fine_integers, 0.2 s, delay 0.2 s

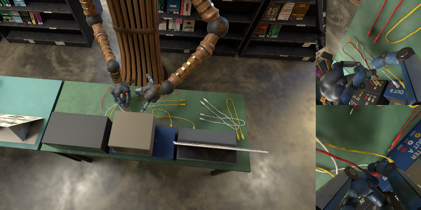R 594 25 867, 57 22 -79, 82 -2 58, 0, tips 0 17 153, 11 0 179, 0 -24 111, -9 0 178. L 531 144 923, -17 -60 -78, -3 79 -61, 25, tips 0 22 163, 146 0 157, 0 -23 163, -146 0 157. Base. Camera 1104 346 2061, -41 -7 -91, -11 99 -3
59402,2522,86703,18921,19819,8376,0,0,1657,15329,1086,-10,17876,-6,-2407,11125,-913,-11,17808,53142,14449,92332,-407,-28107,9594,2543,0,2243,16276,14590,1,15734,-50,-2260,16251,-14647,-11,15695,0,0,0

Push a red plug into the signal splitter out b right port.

65106,1546,84054,18562,18792,6153,0,0,1902,15109,-405,-66,16971,-7,-2571,11310,613,5,16856,54734,14503,91841,-1815,-26888,8566,2562,0,2257,16285,14562,1,15748,-49,-2207,16272,-14650,-12,15691,-6,4,2
